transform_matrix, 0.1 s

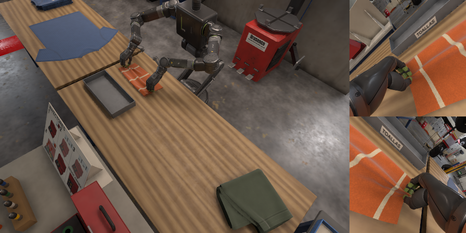R 569 -158 17, 6 -5 -100, 100 6 5, 7, tips 16 38 122, 21 60 124, 4 61 124, -12 57 122, -28 59 109. L 569 170 33, 5 0 -100, -100 1 -5, 1, tips 16 -43 122, 21 -59 125, 4 -60 124, -12 -55 122, -28 -57 109. Base. Camera 1146 1012 1095, -42 -42 -81, -76 65 6
right matrix: -0.053 0.997 0.057 0.569 0.997 0.056 -0.047 -0.158 -0.050 0.054 -0.997 0.017; gripper: 0.007; thumb: 0.016 0.038 0.122; index: 0.021 0.060 0.124; middle: 0.004 0.061 0.124; ring: -0.012 0.057 0.122; little: -0.028 0.059 0.109
left matrix: -0.013 -0.999 0.048 0.569 -1.000 0.013 -0.002 0.170 0.002 -0.048 -0.999 0.033; gripper: 0.001; thumb: 0.016 -0.043 0.122; index: 0.021 -0.059 0.125; middle: 0.004 -0.060 0.124; ring: -0.012 -0.055 0.122; little: -0.028 -0.057 0.109
base: 0.000 0.000 0.000

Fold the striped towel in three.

right matrix: -0.055 0.997 0.051 0.568 0.997 0.057 -0.048 -0.158 -0.051 0.049 -0.998 0.014; gripper: 0.000; thumb: 0.017 0.047 0.120; index: 0.021 0.052 0.123; middle: 0.004 0.056 0.124; ring: -0.012 0.054 0.122; little: -0.028 0.056 0.109
left matrix: -0.013 -0.999 0.048 0.570 -1.000 0.013 -0.002 0.170 0.002 -0.048 -0.999 0.033; gripper: 0.000; thumb: 0.016 -0.050 0.119; index: 0.021 -0.052 0.123; middle: 0.004 -0.059 0.124
